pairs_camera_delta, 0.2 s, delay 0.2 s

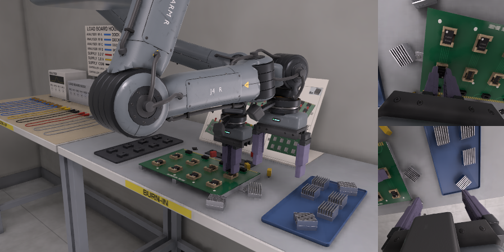R 200 86 753, -1 96 26, 74 19 -65, 94. L 118 116 939, -1 96 27, -74 -19 65, 16. Base. Camera 403, 1 -96 -26

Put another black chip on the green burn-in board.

R: position x=+0 y=+0 z=+0 | L: position x=+0 y=+6 z=+2 rotation rx=-0.5 ry=+0.2 rz=-0.4 grip=-4
